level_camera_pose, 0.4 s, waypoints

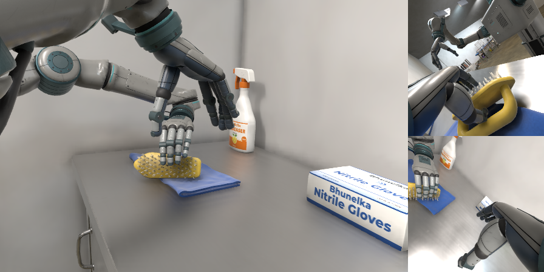R -19 91 502, 0 100 1, 82 -1 58, 93, tips 15 -10 122, 21 103 119, 4 105 123, -12 106 119, -28 102 98. L -77 227 736, -1 89 -46, 8 46 89, 56, tips 15 -12 122, 21 -83 123, 4 -84 123, -12 -84 119, -28 -85 105. Camera 276, 1 21 98, 100 -3 0
R495523375500600501582499558093t500500500i500500500m500500500r500500500l500500500 L481557434499589454508546589056t500500500i500500500m500500500r500500500l500500500

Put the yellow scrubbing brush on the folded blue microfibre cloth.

R495523376i500500501 L481557434499589454508546589043t500492500i500510500m500509500r500509500l500502501
